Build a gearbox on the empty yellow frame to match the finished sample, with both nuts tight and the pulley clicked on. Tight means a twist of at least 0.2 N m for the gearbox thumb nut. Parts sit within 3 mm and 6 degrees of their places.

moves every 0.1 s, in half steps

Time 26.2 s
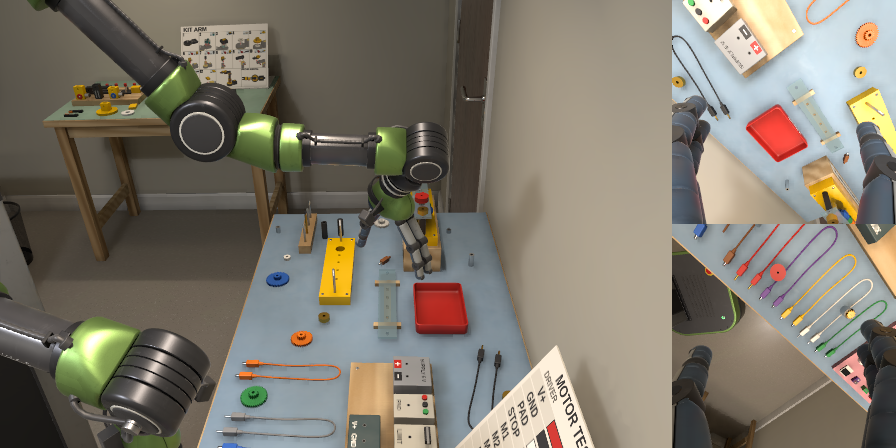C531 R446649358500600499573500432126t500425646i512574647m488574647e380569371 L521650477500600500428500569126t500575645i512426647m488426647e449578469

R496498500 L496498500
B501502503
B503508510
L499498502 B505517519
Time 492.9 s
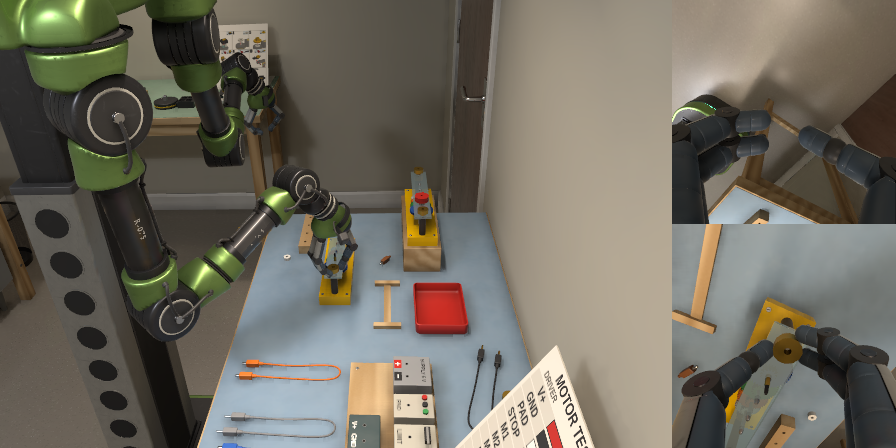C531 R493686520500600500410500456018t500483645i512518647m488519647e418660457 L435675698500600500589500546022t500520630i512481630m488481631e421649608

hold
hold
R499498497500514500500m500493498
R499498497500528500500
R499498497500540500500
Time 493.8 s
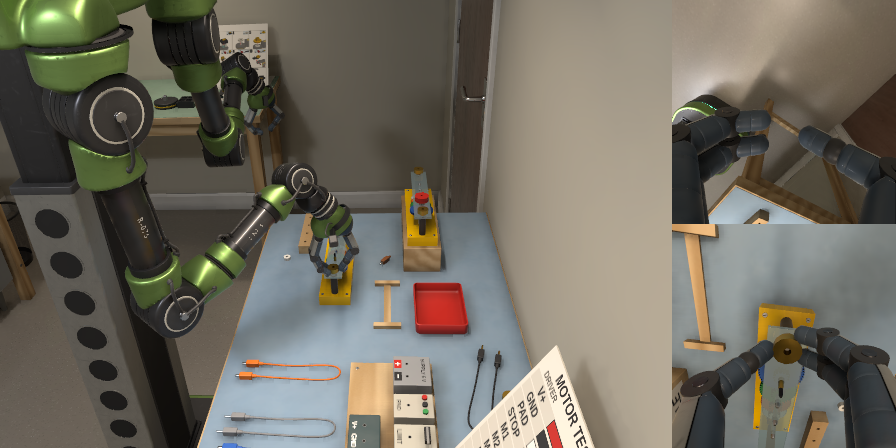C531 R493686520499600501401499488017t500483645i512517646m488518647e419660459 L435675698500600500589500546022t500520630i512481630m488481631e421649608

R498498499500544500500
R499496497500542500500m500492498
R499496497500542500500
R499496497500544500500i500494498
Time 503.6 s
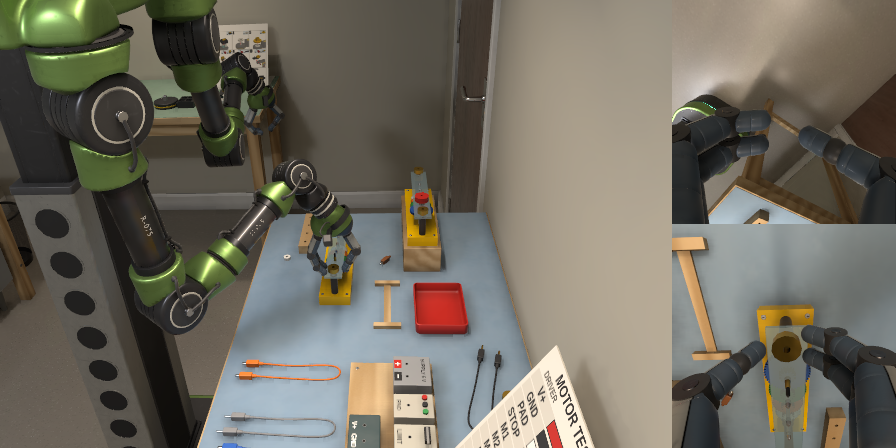C531 R493686521499600500400499496031t500475646i512523647m488524647e420660461 L435675698500600500589500546022t500520630i512481630m488481631e421649608

R498500499500458500500
R499500497501458498500
R498498499501456498500
R500498500503456499500
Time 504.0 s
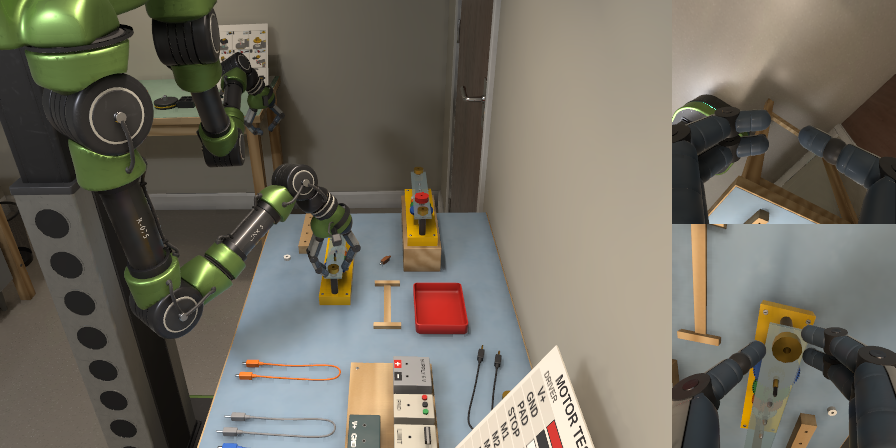C531 R493686521499600500404499471031t500475646i512523647m488524647e419660458 L435675698500600500589500546022t500520630i512481630m488481631e421649608

R498500499502458501500
R499500497500472500500
hold
hold
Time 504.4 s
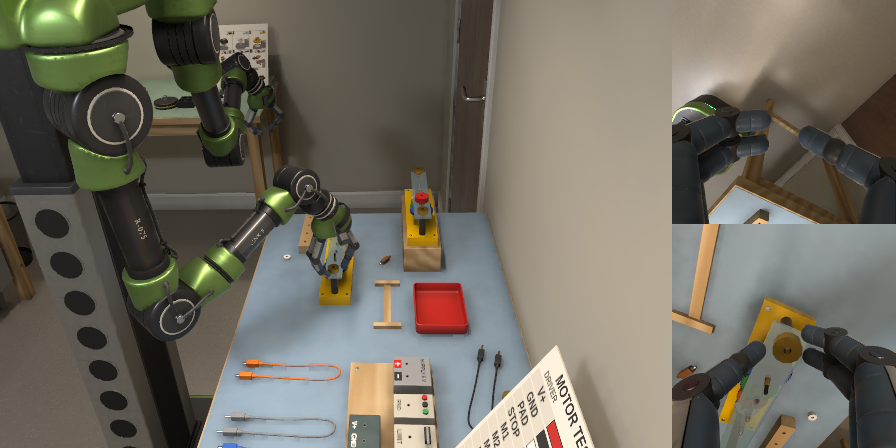C531 R493686521499600500410499456031t500475646i512523647m488524647e418660457 L435675698500600500589500546022t500520630i512481630m488481631e421649608

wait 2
Rt500506500i500495500m500494500
hold
Rt500506500i500495500m500494500
Rt500506500i500495500m500493499
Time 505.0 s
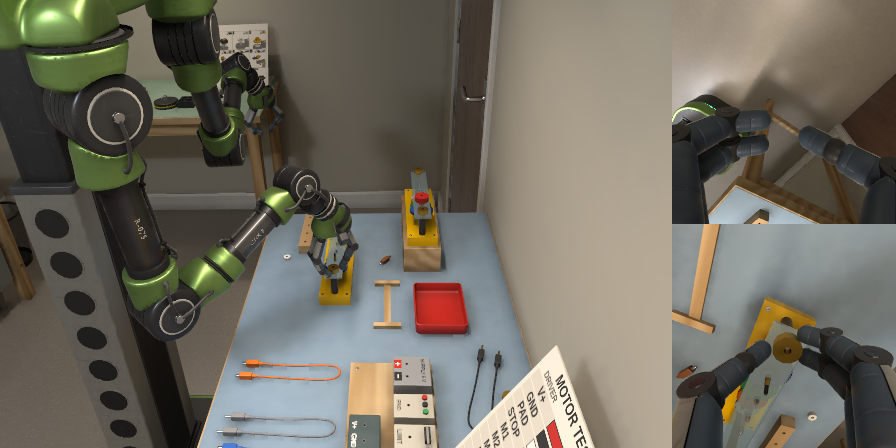C531 R493686521499600500410499456022t500481646i512520647m488519647e418660457 L435675698500600500589500546022t500520630i512481630m488481631e421649608

Rt500506500i500500499m500493499
Rt500502499i500499499m500498499
Rt500504498i500496499m500496499
Rt500507496i500493498m500493497
Rt500506498i500494499m500494498
Rm500494498
Rt500506498
hold
Rm500494498
hold
Ri500494498
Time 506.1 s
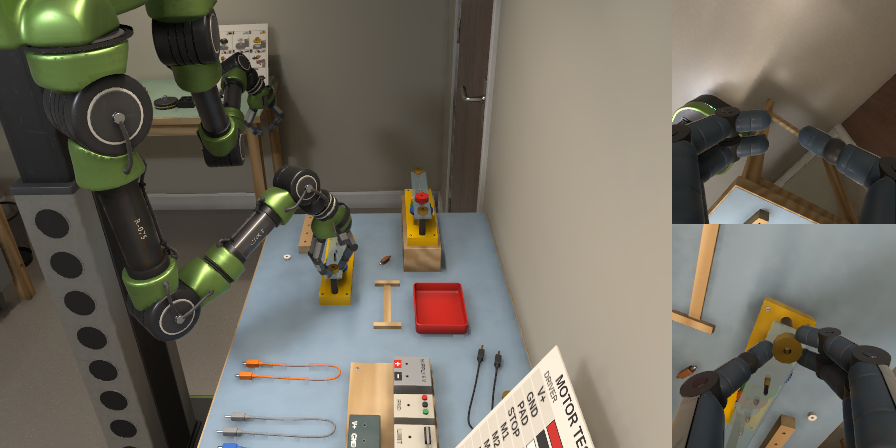C531 R493686521499600500410499456018t500483645i512519647m488517647e418660457 L435675698500600500589500546022t500520630i512481630m488481631e421649608

R499498497500514500500t500507498m500493498
R501498498500528500500
R500498500502538501500
R498498499501542498500t500507497
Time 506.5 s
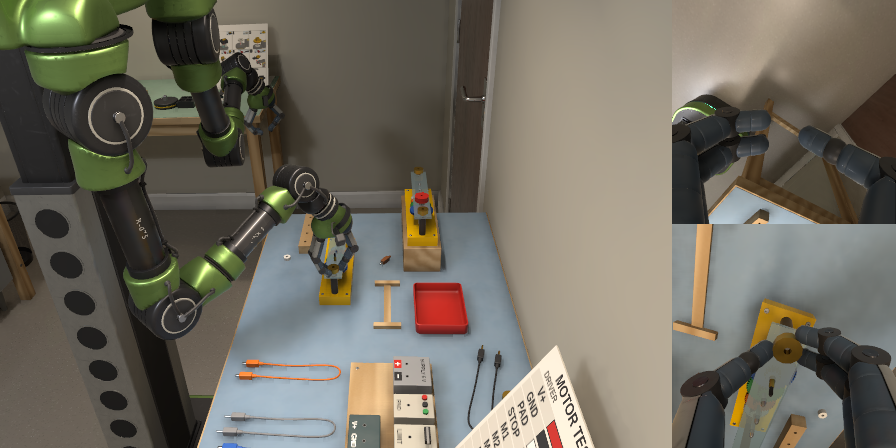C531 R493686521499600500405499468017t500484645i512519646m488517647e418660458 L435675698500600500589500546022t500520630i512481630m488481631e421649608

R499498497501544498500t500507497i500493498m500492497
R499498497500544500500
R499498497500544500500
R499498497500544500500t500508497
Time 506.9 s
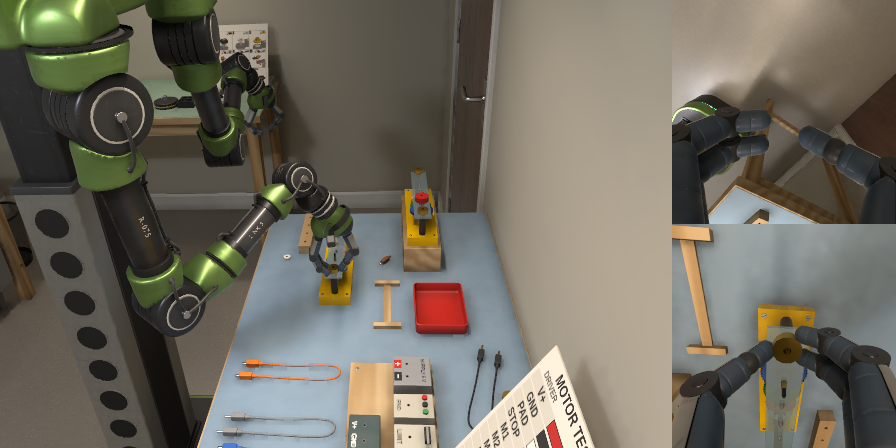C531 R493686520499600501400499494017t500483645i512518646m488517647e420660460 L435675698500600500589500546022t500520630i512481630m488481631e421649608

R499498497500544500500
R499498497500544500500
R499498497500542500500
R499496497500542500500
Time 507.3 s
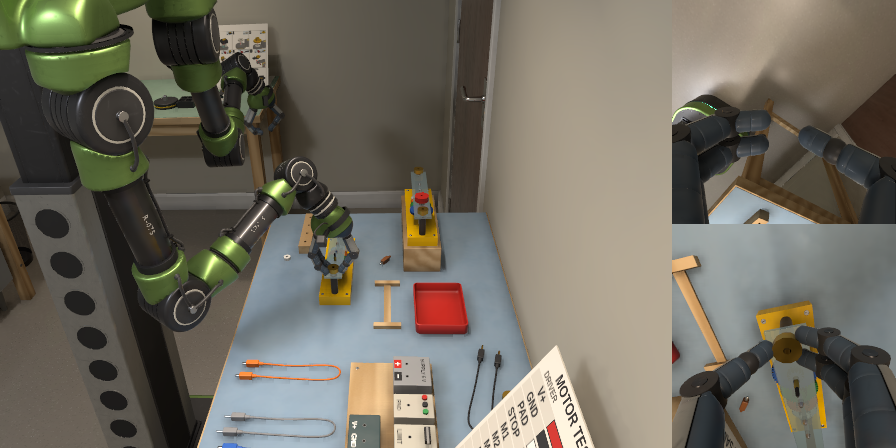C531 R493686520499600501402499520017t500483645i512518646m488517647e422659462 L435675698500600500589500546022t500520630i512481630m488481631e421649608

R499496497500544500500
R499496497500544500500
R498496499500544500500
R498496499500544500500
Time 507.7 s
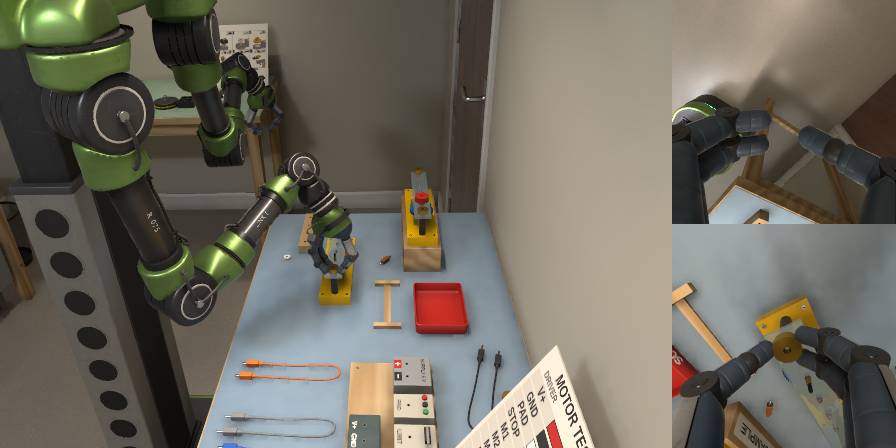C531 R493686520500600501411499545017t500483645i512518646m488517647e424659466 L435675698500600500589500546022t500520630i512481630m488481631e421649608

R499496497500544500500
R499496497498540499500
R498496499498528499500
hold
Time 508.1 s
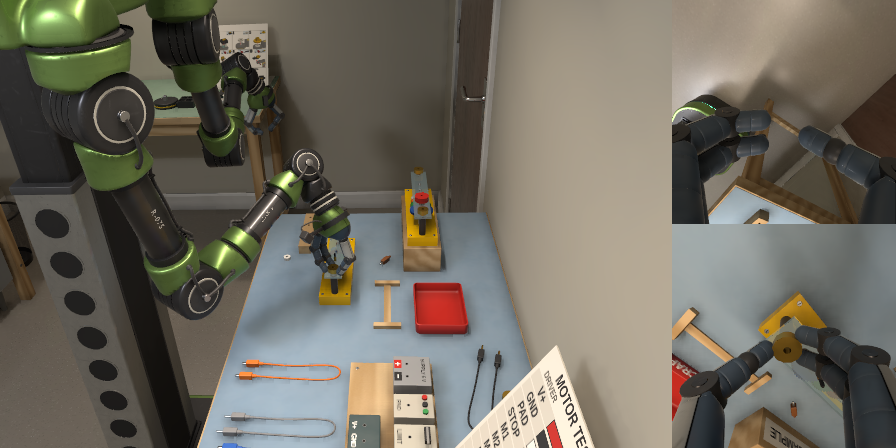C531 R493686520500600501424500565017t500483645i512518647m488517647e427658469 L435675698500600500589500546022t500520630i512481630m488481631e421649608

hold
hold
hold
R499496497500486500500t500504499i500497499m500496499
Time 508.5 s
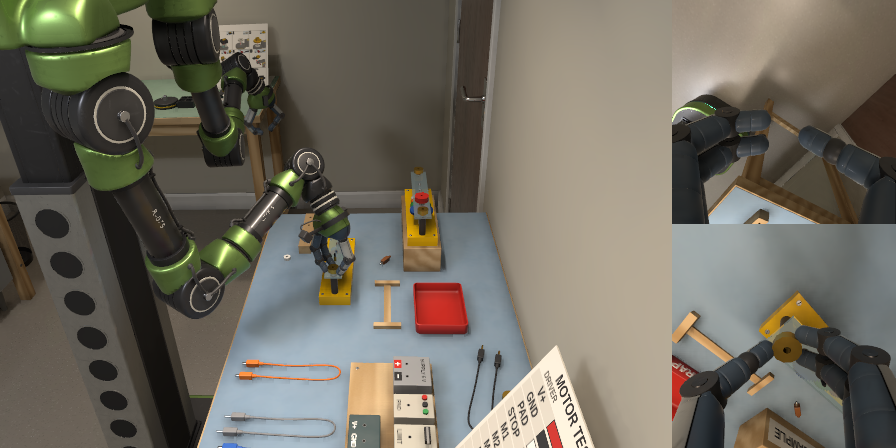C531 R493686520500600501425500566017t500483645i512518647m488517647e427658469 L435675698500600500589500546022t500520630i512481630m488481631e421649608

R499496497502472501500t500501500i500499500m500500501
R499496497503460499500t500498500i500501500m500502500
R499496497501458498500t500497500i500502500m500503500
R497498497500456500500t500496499i500503499m500504499
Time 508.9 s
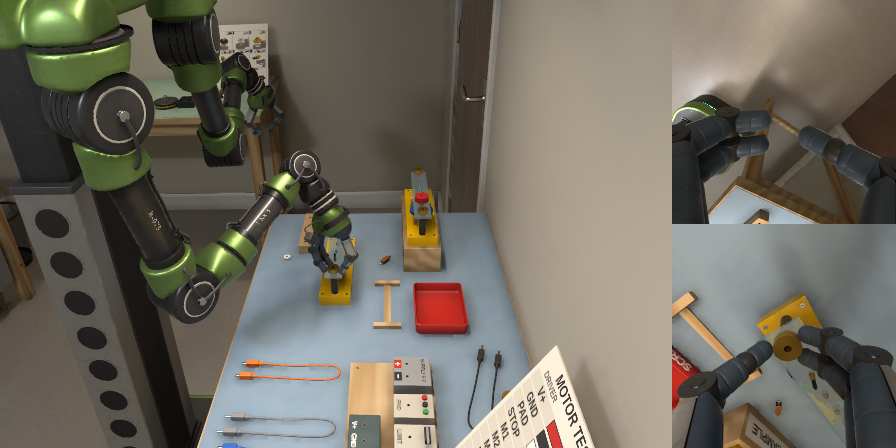C531 R493685520500600501412499548022t500481645i512521647m488519647e425658466 L435675698500600500589500546022t500520630i512481630m488481631e421649608

R497498497500456500500t500495500i500505500m500506500
R499500497500456500500i500503500m500505499
R498500499500458500500i500501500m500502500
R498498499501458498500t500498500
